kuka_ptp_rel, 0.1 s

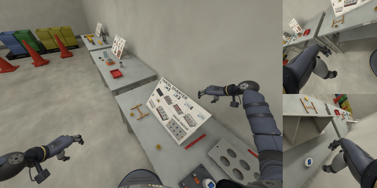R joints 20 50 5 85 72 -78 -62, 549 -472 222, 23 -16 -96, 62 78 1, 64, tips 15 7 124, 23 86 125, 6 86 125, -10 40 66, -22 39 59. L joints -14 116 -50 140 -40 -22 121, 279 339 165, 0 0 -100, -90 44 0, 63, tips 15 -8 124, 24 -86 125, 6 -85 125, -10 -40 66, -22 -39 59. Torso joints 855. Base. Camera 131 -3 718, 70 -3 -71, -4 -100 0

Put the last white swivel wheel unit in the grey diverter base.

R: PTP_REL {A1 -0.11, A2 -1.39, A3 -0.81, A4 -3.72, A5 -0.23, A6 2.47, A7 -4.18}
R: GRIP(64.6)
L: PTP_REL {A1 -0.05, A2 -0.01, A3 0.07, A4 -0.03, A5 0.05, A6 0.02, A7 -0.02}
L: GRIP(63.2)
